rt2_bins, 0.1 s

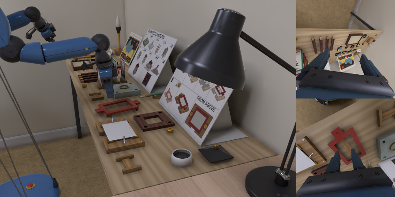R 549 -149 94, 12 11 -99, 12 98 13, 35. L 313 363 237, 35 59 -73, -23 81 55, 94. Base. Camera 443 -1344 541, 21 90 -37, 97 -23 -3

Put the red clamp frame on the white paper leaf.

0 132 142 123 121 133 149 159 128 128 128 128 128 128 0 128 128 128
